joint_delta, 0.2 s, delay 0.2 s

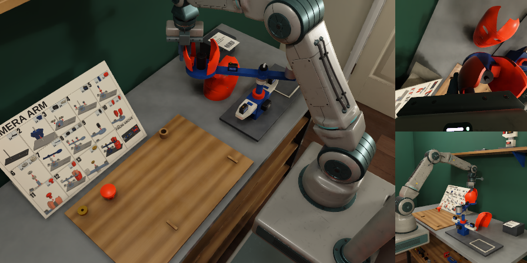R joints -3 31 -11 80 7 69 42, 630 -39 251, 3 1 -100, -77 -63 -3, 11. Torso joints 501. Base. Camera 50 613 946, 39 -49 -78, -78 -63 0

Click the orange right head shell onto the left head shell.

R498508500508498487501489 B500500500
